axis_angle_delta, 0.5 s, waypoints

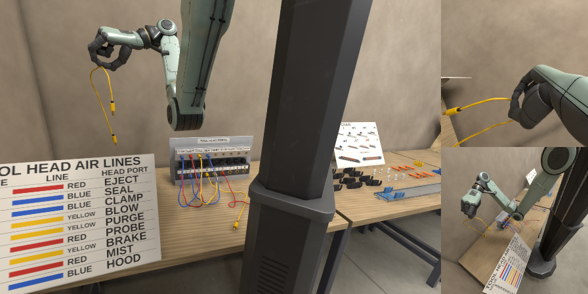R 538 -59 508, 52 33 -79, 18 86 48, 0, tips 22 48 130, 26 63 131, 8 54 76, -13 52 67. Base. Camera -135 386 491, 41 -85 -32, -89 -45 6

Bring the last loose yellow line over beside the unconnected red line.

position: -4.4 -4.2 0.5; rotation: 0.50 0.27 -0.82 20.9; thumb: 0.2 1.0 -0.5; index: 0.1 -0.9 -0.5; middle: 0.0 0.0 0.0; ring: 0.0 0.0 0.0
base: 0.0 0.0 0.0
